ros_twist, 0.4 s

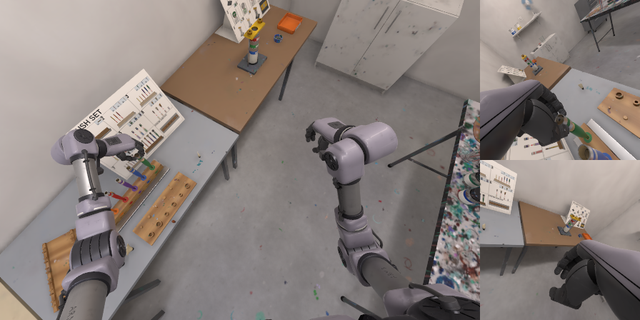R 440 -311 1120, 0 1 -100, 100 0 0, 24, tips 15 27 124, 22 66 125, 5 66 125, -11 40 66, -27 38 60. L 611 310 974, 2 -3 -100, -49 87 -3, 13, tips 14 -32 124, 22 -61 125, 5 -59 126, -12 -43 56, -28 -40 51. Base. Head -14 68. Camera 216 -13 1685, 37 -9 -93, -23 -97 0

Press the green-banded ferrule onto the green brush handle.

right_twist: {linear: {x: 0.000, y: 0.000, z: 0.000}, angular: {x: 0.00, y: 0.00, z: 0.00}}
right_gripper: {position: 0.024}
right_thumb: {thumb_x: 0.000, thumb_y: 0.000, thumb_z: 0.000}
right_index: {index_x: 0.000, index_y: 0.000, index_z: 0.000}
right_middle: {middle_x: 0.000, middle_y: 0.000, middle_z: 0.000}
right_ring: {ring_x: 0.000, ring_y: 0.000, ring_z: 0.000}
right_little: {little_x: 0.000, little_y: 0.000, little_z: 0.000}
left_twist: {linear: {x: 0.002, y: 0.000, z: -0.017}, angular: {x: 0.00, y: 0.00, z: 0.00}}
left_gripper: {position: 0.000}
left_thumb: {thumb_x: 0.000, thumb_y: 0.000, thumb_z: 0.000}
left_index: {index_x: 0.000, index_y: 0.000, index_z: 0.000}
left_middle: {middle_x: 0.000, middle_y: 0.000, middle_z: 0.000}
left_ring: {ring_x: 0.000, ring_y: 0.000, ring_z: 0.000}
left_little: {little_x: 0.000, little_y: 0.000, little_z: 0.000}
cmd_vel: {linear: {x: 0.000, y: 0.000}, angular: {z: 0.000}}
head: {pan: 0.00, tilt: 0.00}
